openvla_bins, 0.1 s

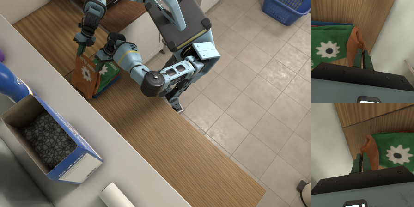R -434 -286 1212, -49 73 48, 47 -24 85, 6. L -319 -192 1174, -59 62 51, -48 24 -85, 6. Base. Camera 2134, 2 -39 -92

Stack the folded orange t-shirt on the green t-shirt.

133 124 136 127 127 129 10 133 125 136 127 127 128 9 128 128 128
